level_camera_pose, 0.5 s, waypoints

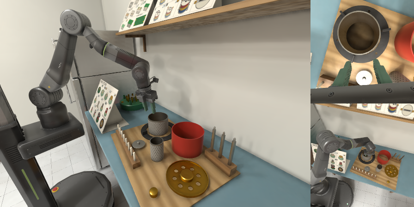R -44 337 716, 13 98 16, 78 0 -62, 46. Base. Camera 520, -2 39 92, 100 4 0
R489584429513598516578500438046 B500500500

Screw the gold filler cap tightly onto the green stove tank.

R489584429513598516579500438046 B494362500
